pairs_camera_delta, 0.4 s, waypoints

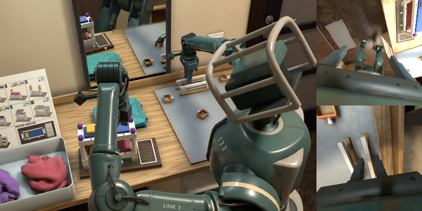R 143 -131 1901, 2 76 66, -31 -62 72, 26. L -114 84 1085, 1 76 65, 28 -63 72, 110. Base. Camera 1205, -1 -76 -65

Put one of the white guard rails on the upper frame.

R: position x=+0 y=+2 z=+1 rotation rx=+0.1 ry=+0.3 rz=+0.4 grip=-26 | L: position x=+0 y=+0 z=+0
